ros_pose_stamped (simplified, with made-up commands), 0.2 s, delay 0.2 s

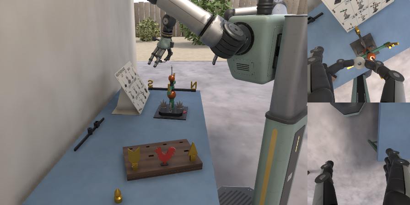R 459 -372 273, 0 0 -100, 76 65 0, 126, tips 0 -75 145, 23 74 147, 0 74 147, -23 74 147. L 546 138 338, 21 2 -98, 9 -100 0, 22, tips 0 22 129, 23 -88 140, 0 -17 131, -23 -89 140. Base. Camera -440 1050 609, 71 -60 -36, -65 -76 -2
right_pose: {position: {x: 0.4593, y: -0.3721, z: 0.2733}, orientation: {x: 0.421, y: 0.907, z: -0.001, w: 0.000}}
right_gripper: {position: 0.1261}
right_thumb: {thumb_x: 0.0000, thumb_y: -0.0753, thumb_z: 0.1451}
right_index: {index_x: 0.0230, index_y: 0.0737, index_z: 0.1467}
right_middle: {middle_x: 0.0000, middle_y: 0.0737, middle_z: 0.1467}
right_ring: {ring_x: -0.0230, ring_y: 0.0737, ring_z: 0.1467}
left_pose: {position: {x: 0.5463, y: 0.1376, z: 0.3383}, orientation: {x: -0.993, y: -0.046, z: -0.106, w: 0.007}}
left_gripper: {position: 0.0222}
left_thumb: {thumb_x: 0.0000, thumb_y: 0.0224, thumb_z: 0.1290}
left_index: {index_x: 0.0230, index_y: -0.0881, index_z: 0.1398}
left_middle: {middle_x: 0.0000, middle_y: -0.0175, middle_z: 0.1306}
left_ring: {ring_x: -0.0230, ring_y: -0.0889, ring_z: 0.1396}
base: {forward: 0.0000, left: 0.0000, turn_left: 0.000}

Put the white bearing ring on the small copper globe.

right_pose: {position: {x: 0.4592, y: -0.3726, z: 0.2731}, orientation: {x: 0.421, y: 0.907, z: -0.001, w: 0.000}}
right_ring: {ring_x: -0.0230, ring_y: 0.0736, ring_z: 0.1468}
left_pose: {position: {x: 0.5366, y: 0.0798, z: 0.3266}, orientation: {x: -0.994, y: -0.045, z: -0.102, w: 0.006}}
left_gripper: {position: 0.0070}
left_thumb: {thumb_x: 0.0000, thumb_y: 0.0204, thumb_z: 0.1280}
left_index: {index_x: 0.0230, index_y: -0.0891, index_z: 0.1390}
left_middle: {middle_x: 0.0000, middle_y: -0.0134, middle_z: 0.1292}
left_ring: {ring_x: -0.0230, ring_y: -0.0900, ring_z: 0.1389}
base: {forward: 0.0001, left: 0.0000, turn_left: 0.000}
